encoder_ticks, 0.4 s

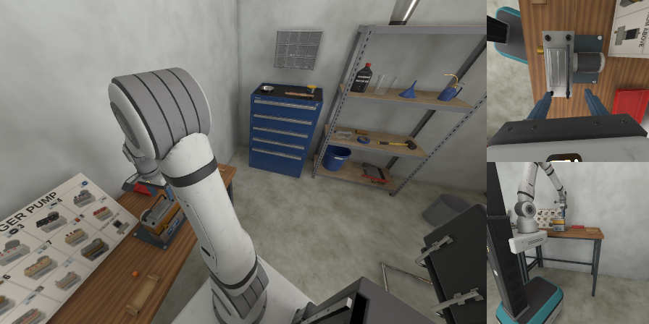R joints 4 13 118 -1 49 -118, 492 -31 972, 1 -1 -100, 91 42 0, 65. Torso joints 455. Base. Head -51 40. Camera -23 84 1496, 48 -59 -64, -77 -63 0
2091,2195,3386,2038,2607,702,65,455,0,0,2048,1470,2505

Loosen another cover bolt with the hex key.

2088,2189,3395,2038,2604,705,80,455,0,0,2048,1470,2505
